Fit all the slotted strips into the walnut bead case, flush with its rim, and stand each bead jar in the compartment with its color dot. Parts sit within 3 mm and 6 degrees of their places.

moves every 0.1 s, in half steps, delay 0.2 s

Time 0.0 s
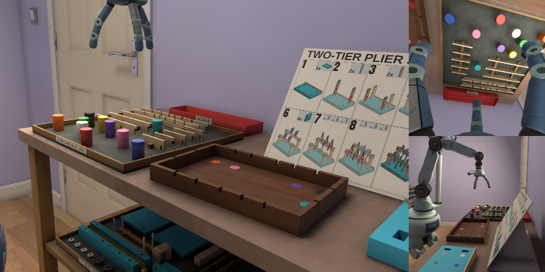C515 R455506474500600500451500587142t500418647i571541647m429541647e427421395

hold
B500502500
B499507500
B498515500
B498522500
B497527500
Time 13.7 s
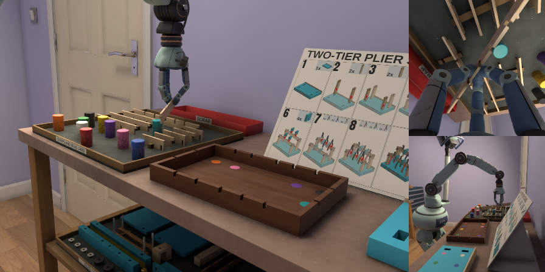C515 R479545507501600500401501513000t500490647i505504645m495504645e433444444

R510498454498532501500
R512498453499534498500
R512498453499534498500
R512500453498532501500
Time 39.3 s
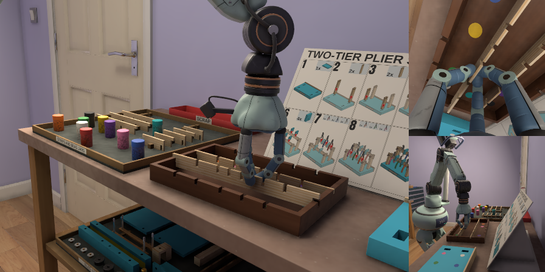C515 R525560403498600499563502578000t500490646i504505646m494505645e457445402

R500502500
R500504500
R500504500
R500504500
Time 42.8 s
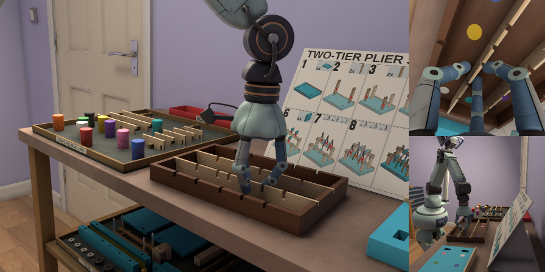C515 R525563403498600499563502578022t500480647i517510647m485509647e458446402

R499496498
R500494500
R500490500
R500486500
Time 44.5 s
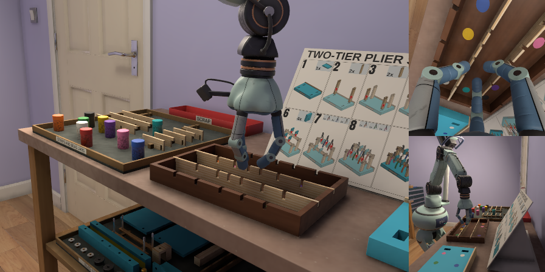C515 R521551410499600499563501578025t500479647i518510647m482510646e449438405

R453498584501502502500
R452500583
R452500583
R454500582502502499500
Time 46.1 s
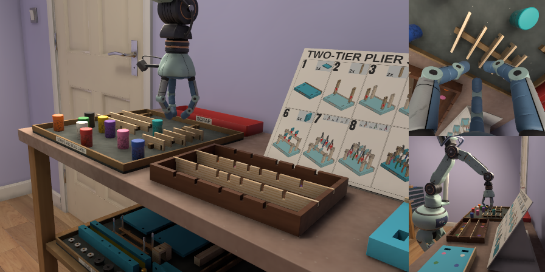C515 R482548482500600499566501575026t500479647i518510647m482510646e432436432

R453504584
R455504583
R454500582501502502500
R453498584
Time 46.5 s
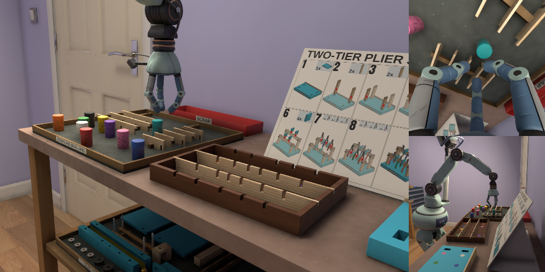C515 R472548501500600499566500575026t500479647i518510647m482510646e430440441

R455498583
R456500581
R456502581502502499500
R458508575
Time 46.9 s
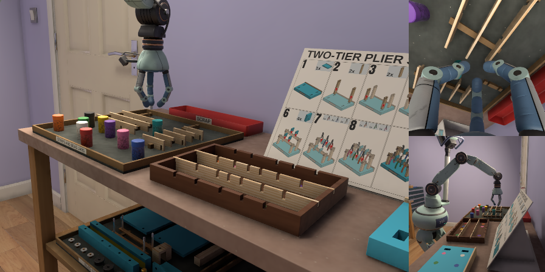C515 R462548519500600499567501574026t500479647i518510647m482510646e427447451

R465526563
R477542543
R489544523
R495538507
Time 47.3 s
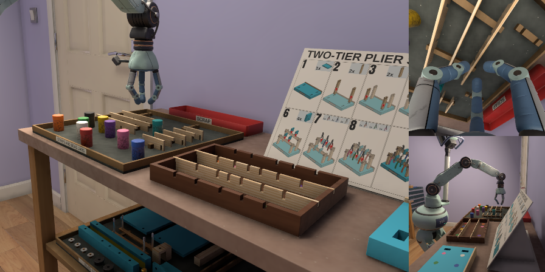C515 R454552534500600499568500573026t500479647i518510647m482510646e424456461

R496530502
R498522501
R500518500
R500514500
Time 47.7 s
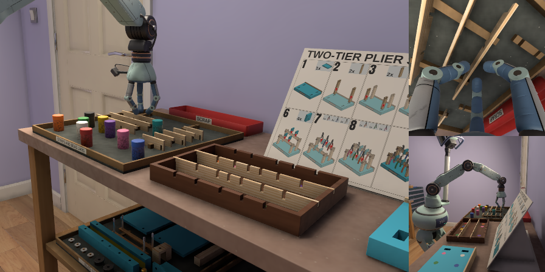C515 R453559536500600500568500573026t500479647i518510647m482510646e425460463

R500512500
R500508500
R500504500
hold
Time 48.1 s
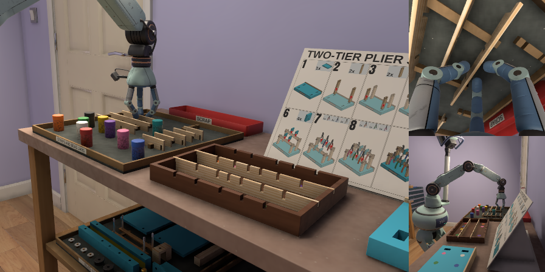C515 R453562536500600500568500573026t500479647i518510647m482510646e425461464

hold
Rt500505500i495497500m504498500
R499500498
Rt500505500i495497500m504497500
Rt500505500i495497499m504497500
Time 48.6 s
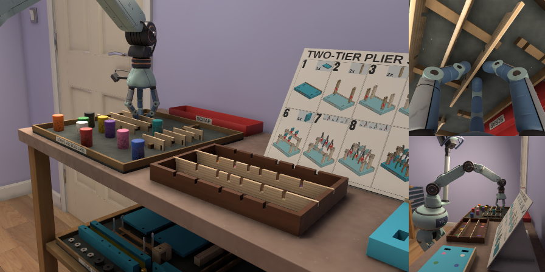C515 R453563536500600500568500573019t500482647i515508647m485509647e425461464

Rt500505500i495497500m504497500
Rt500505500i495497500m504498500
Rt500501500i499500500m505498500
Ri501500499m505497499
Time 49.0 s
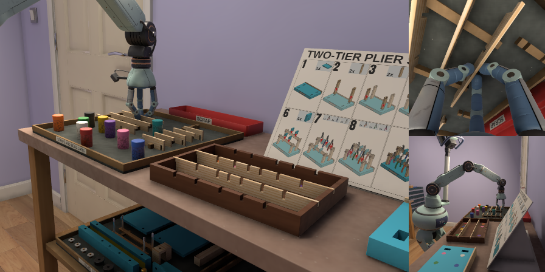C515 R453562536500600500568500573009t500487647i510506647m489506647e425461464

Rt500500499m505497499
Rt500502499i499499499m501499499
Rt500511495i488493494m510493494
Rt500519489i478487485m519487485
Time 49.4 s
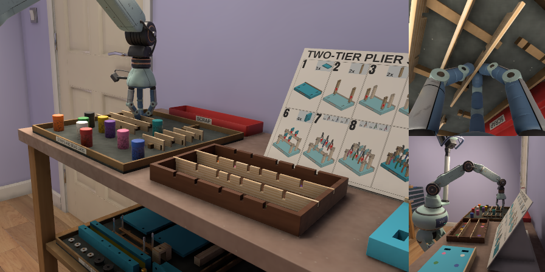C515 R453562536500600500568500573007t500487647i510506646m493505647e425461464

Rt500524485i474484479m525483478
hold
Rm525484479
R500496500t500522487
R500490500
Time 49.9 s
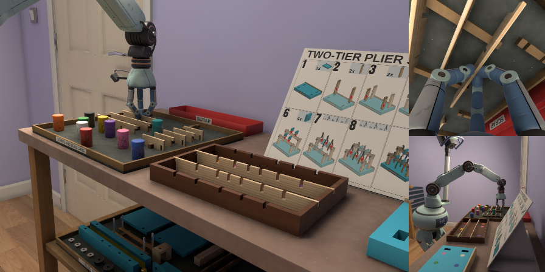C515 R453563536500600500568500573000t500489646i505504645m495504645e425461464

R500486500
R500480500
R500468500
R503454496
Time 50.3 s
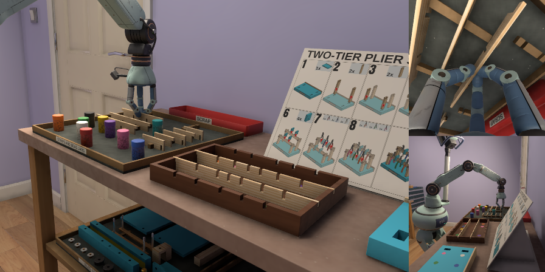C515 R453560536500600500568500573000t500489646i505505645m495504645e425459463

R513448482500496500500
R527452464498492501500
R539464444498488501500
R547478429500484500500
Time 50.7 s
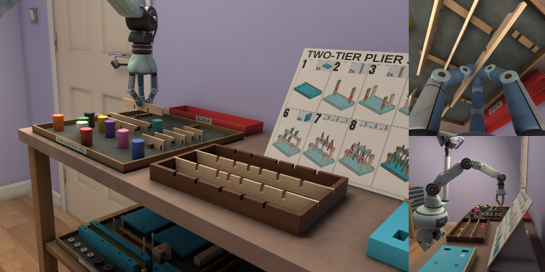C515 R455549532500600500566500575000t500489646i505505645m495504645e425453458

R549490424500478500500
R551494423498474501500
R551498425498472501500
R555500423498470501500
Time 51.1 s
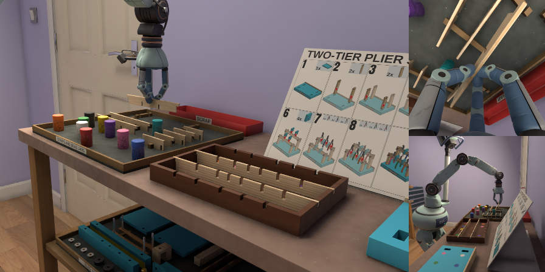C515 R466546516500600500553500585000t500489646i505505645m495504645e428445448

R554500421497470499500
R553500419497470499500
R551500420499470498500
R551500420500470500500
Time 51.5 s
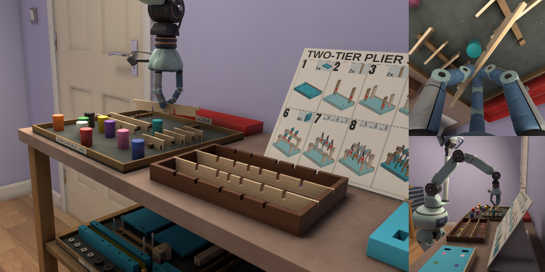C515 R477546498500600499532501595000t500489646i505505645m495504645e432440439

R551500420498470501500
R553500419497470499500
R551502423497472499500
R551502420499470498500
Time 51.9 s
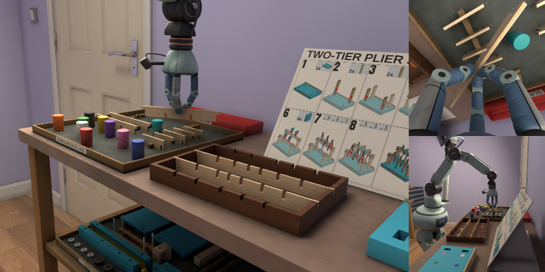C515 R489546481500600499510501600000t500489646i505504645m495504645e435437431

R553500419500470500500
R554500421500470500500
R553502424497470499500
R553502424497470499500
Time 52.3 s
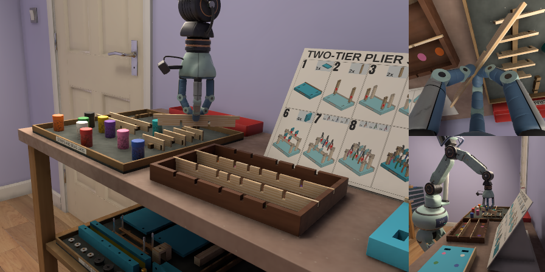C515 R500546463500600500487500599000t500489646i505504645m495504645e439436423

R554498421499470498500
R555496423499470498500
R553500424497470499500
R553502424497470499500
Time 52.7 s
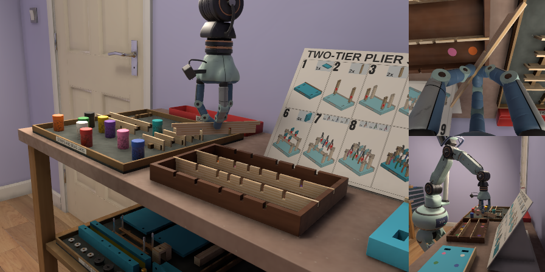C515 R512546446501600499465501594000t500489646i505504645m495504645e444437417

R554502421499470498500
R555502418499470498500
R553502419499470498500
R553500424499470498500
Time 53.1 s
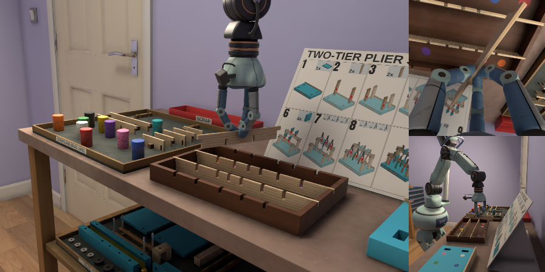C515 R523547428501600499444502583000t500489646i505504645m495504645e450440411

R551498425499470498500
R551500425497472499500
R546508432498478501500
R538518443500486500500
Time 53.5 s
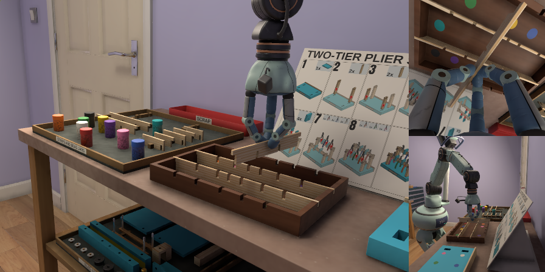C515 R535547411502600499427502568000t500489646i505504645m495504645e456445404

R529524456499492498500
R519524470
R508518485
R504514494
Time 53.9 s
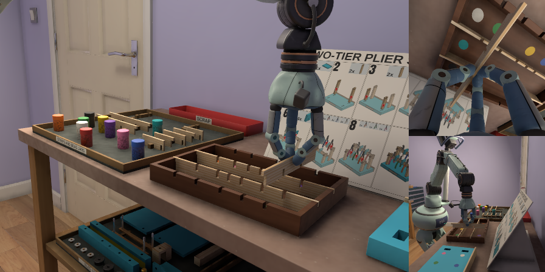C515 R541551401502600499422502563000t500489646i505504645m495504645e462451400

R501512497
R500510500
R500508500
hold
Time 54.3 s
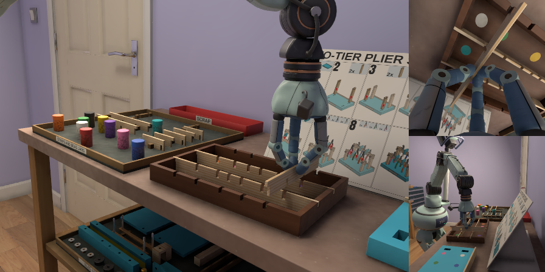C515 R542554400502600498422503563000t500489646i505504645m495504645e463452400

hold
R500500500
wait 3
R499502498500498500500
hold
R501504497
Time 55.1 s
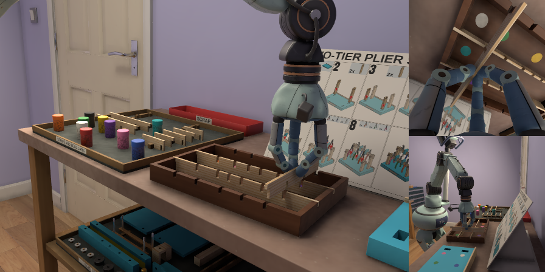C515 R542555400502600498422503563000t500489646i505504645m495504645e463452400

R502506499
R500506500
R500506500
R500506500
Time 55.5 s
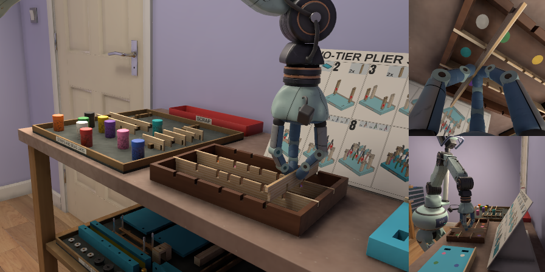C515 R542556400502600498422503562000t500489646i505504645m495504645e463453400

R501506502
R501504502
hold
hold
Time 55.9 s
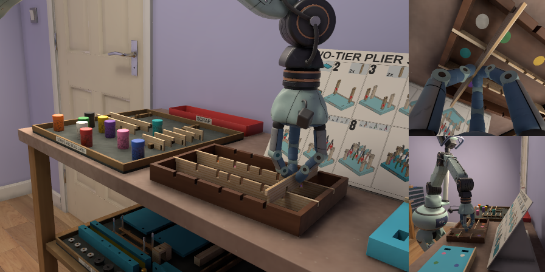C515 R542557400502600498422503562000t500489646i505504645m495504645e464453400

hold
R500502500
hold
R500502500
R500504500
R500506500
R500506500
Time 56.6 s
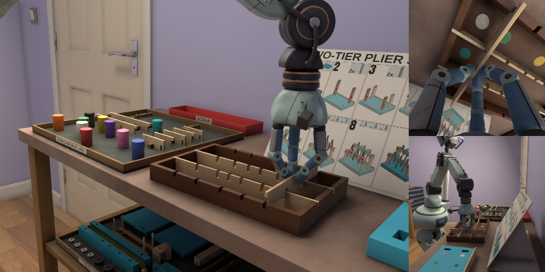C515 R542557400502600498422503562000t500489646i505504645m495504645e464453400

R500506500
R500506500
R500506500
R500506500
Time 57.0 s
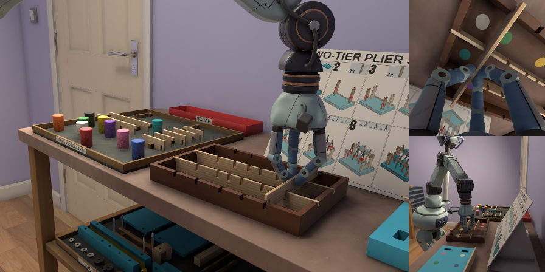C515 R542559400502600498422503562000t500489646i505504645m495504645e464454400

R500506500
R500506500
R500506500
R500506500
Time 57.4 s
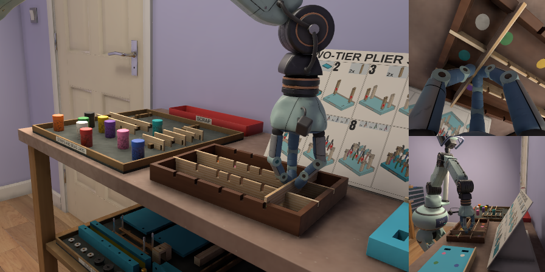C515 R542560400502600498422503562000t500489646i505504645m495504645e465455400

R500508500
hold
R500502500
hold
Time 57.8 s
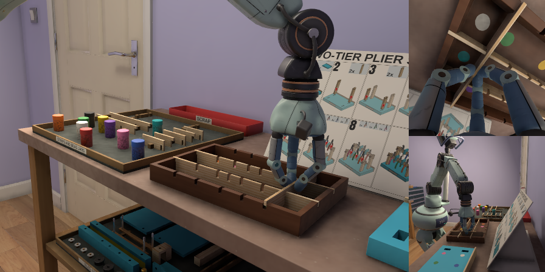C515 R542562400502600498422503562000t500489646i505504645m495504645e465455400

hold
R499502498
hold
R500502500
R500504500
R500504500
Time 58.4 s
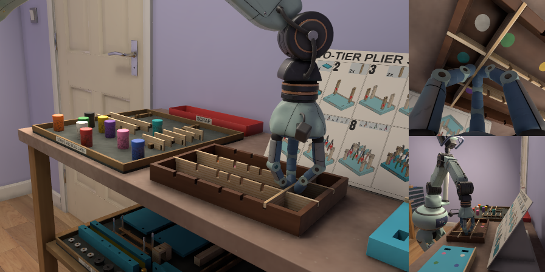C515 R542562400502600498422503562000t500489646i505504645m495504645e465455400

R500504500
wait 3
Rt500511494i487492491m513492491
Rt500499500i499500500m501500500
Rt500498500i502501500m498501500
Rt500496500i503502500m497502500
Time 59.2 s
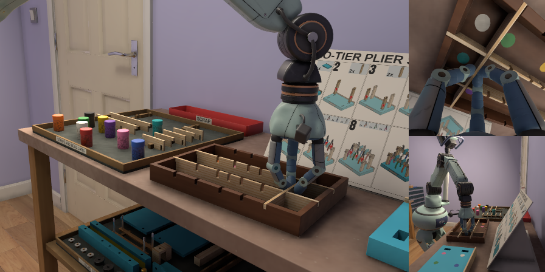C515 R542562400502600498422503562002t500488646i505505645m494505646e465455400

Rm498501499
hold
Rt500501500i501500500
hold
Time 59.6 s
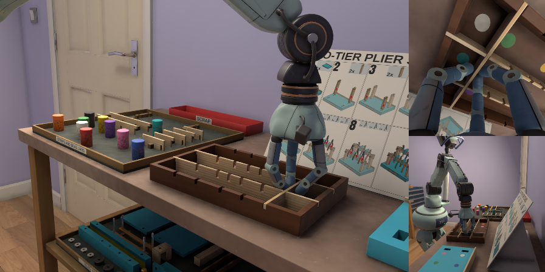C515 R542563400502600498422503562008t500486646i509507645m491507645e466456400

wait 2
R500498500
R500494500
R500490500
R501488502i501500500m499500500
R501482502
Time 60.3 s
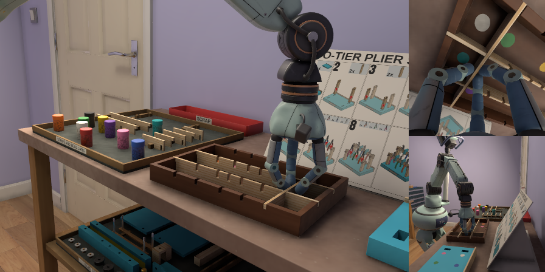C515 R542562400502600498422503562008t500486646i509507645m491507645e465455400

R501476502i502500501m497501501
R500478500t500499500i503501501m497501501
R500490500m497501501
Ri502501501
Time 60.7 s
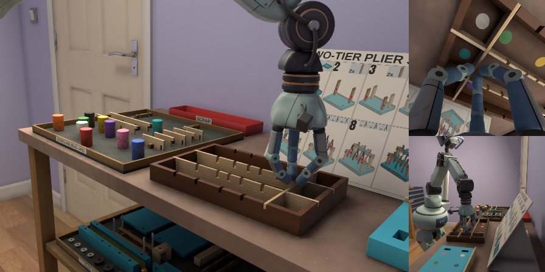C515 R542557400502600498422503562011t500486646i511507646m489507646e464453400

Ri502500501
hold
R496492504t500494500i506503500m494503500
R488480515501500502500
R475466531502500504500
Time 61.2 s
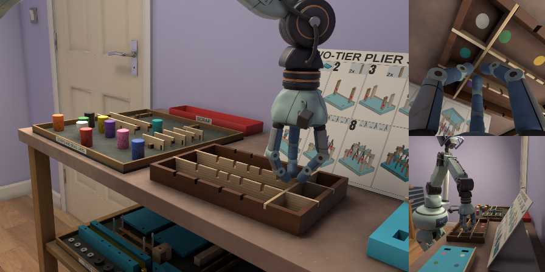C515 R542557400502600498422503562014t500485646i513508647m487508646e463453400

R461458547502504504500
R451464558502512504500
R447482567501522502500
R445498573500528500500
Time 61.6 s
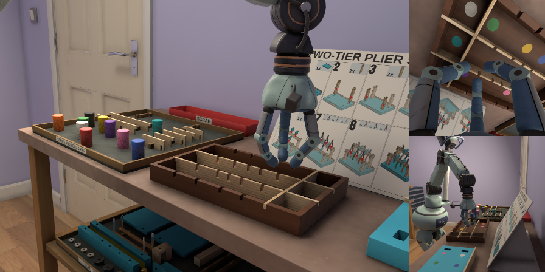C515 R535549408501600499424501564026t500479646i518511646m482511646e457445404

R445502577500530500500
R446500575501530502500
R444500571501530502500
R442500572501530502500
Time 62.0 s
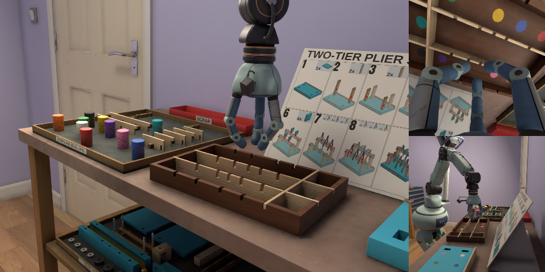C515 R523548424501600499439501579026t500479646i518511647m482511646e450440410

R444500571503530501500
R443500574502530499500
R444500571500530500500
R444500571501530502500
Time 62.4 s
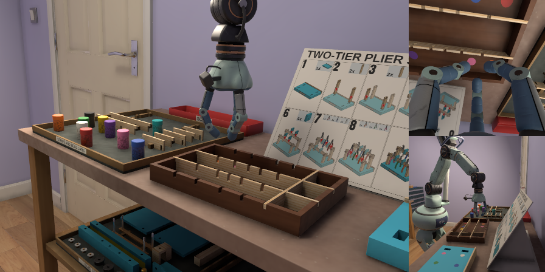C515 R511548440500600500458500591026t500479646i518511647m482511646e443436416

R445500573501530502500
R445500573501530502500
R441500575501530502500
R441500575500530500500
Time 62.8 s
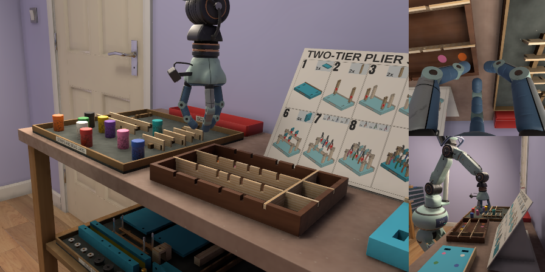C515 R499548457500600499480501598026t500479646i518511647m482511646e438434421

R444500571500530500500
R446500570503530501500
R446502570503530501500
R444502571501530502500
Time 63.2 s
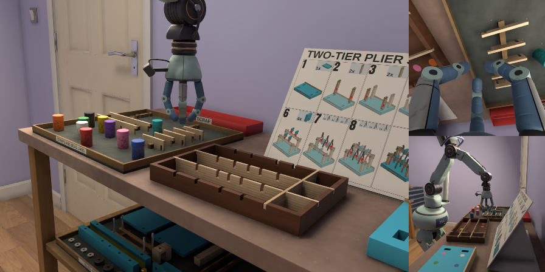C515 R486548473500600499503501600026t500479646i518511647m482511646e433434428

R444500575501530502500
R446500575500530500500
R447500572500530500500
R445500573503530501500
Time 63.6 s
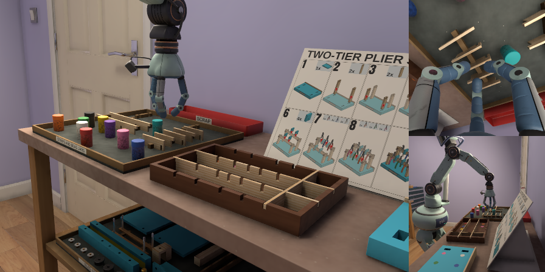C515 R474548489500600499526501597026t500479646i518511647m482511646e430436435

R442498572503530501500
R440498571500530500500
R442498572500530500500
R444500571501530502500
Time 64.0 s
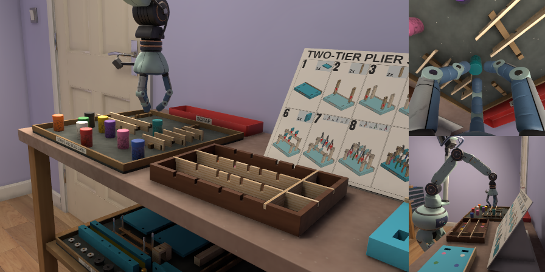C515 R462548505500600499548500588026t500479646i518511647m482511646e426439443

R447502567503528501500
R454514559502520499500
R465534545500510500500
R479544529501504502500
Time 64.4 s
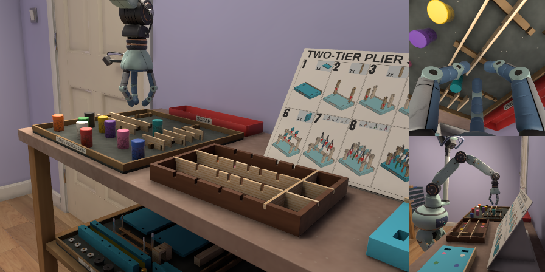C515 R450549521500600499565500576026t500479646i518511647m482511646e422444451

R489542514
R496534506
R498526501
R500518500
